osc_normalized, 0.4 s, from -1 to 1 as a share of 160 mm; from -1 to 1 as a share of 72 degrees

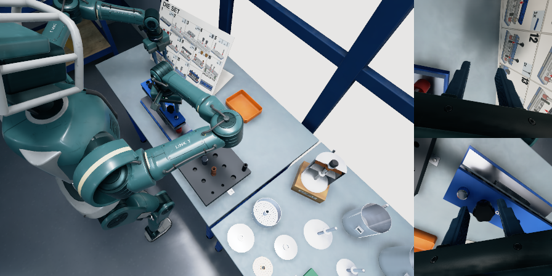R 358 -21 1009, 3 3 -100, -63 77 0, 43. L 521 264 968, 0 0 -100, 99 -11 0, 40. Base. Camera 74 -529 1808, 33 34 -88, 73 -68 1

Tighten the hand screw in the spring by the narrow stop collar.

[0.000, 0.000, 0.000, -0.014, -0.014, 0.463, 0.94, 0.000, 0.000, 0.000, 0.000, 0.000, 0.000, 0.28, 0.000, 0.000, 0.000]
